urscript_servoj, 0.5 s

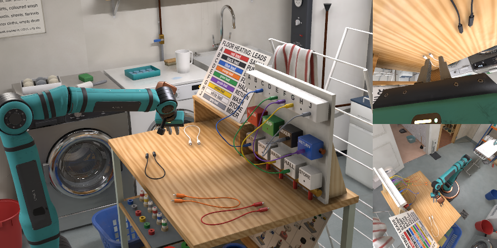R joints 7 -10 111 33 59 -66, 635 39 130, 41 42 -81, -73 68 -1, 20. Camera -379 -1627 932, 50 78 -37, 83 -56 -4
servoj([0.1148, -0.1823, 1.9454, 0.5724, 1.0374, -1.1484])
rq_move(209)

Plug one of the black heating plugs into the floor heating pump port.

servoj([-0.0276, -0.1918, 2.0711, 0.6230, 1.0375, -1.3423])
